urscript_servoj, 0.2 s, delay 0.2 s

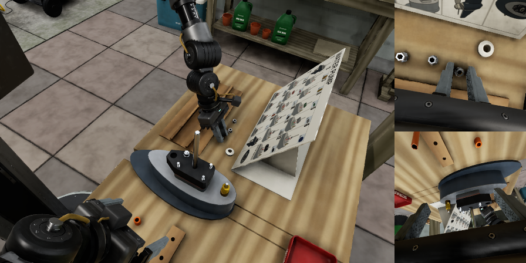R joints 60 22 -59 116 -81 -25 94, 466 -7 992, 17 56 -81, -96 29 0, 110. L joints 78 56 -121 98 -26 -23 -68, 539 395 819, 43 -8 -90, -18 -98 0, 23. Torso joints 805. Base. Camera 602 -128 1468, -18 61 -77, 94 34 5
servoj([1.0408, 0.3813, -1.0324, 2.0283, -1.4100, -0.4294, 1.6412]) # right
rq_move(1) # right
servoj([1.3664, 0.9737, -2.1110, 1.7118, -0.4502, -0.4032, -1.1808]) # left
rq_move(202) # left
set_torso([0.805])
set_base([0.000, 0.000, 0.0000])

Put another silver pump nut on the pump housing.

servoj([1.3608, 0.9747, -2.1118, 1.7104, -0.4435, -0.4042, -1.1849]) # left
rq_move(255) # left
set_base([0.000, 0.000, 0.0002])
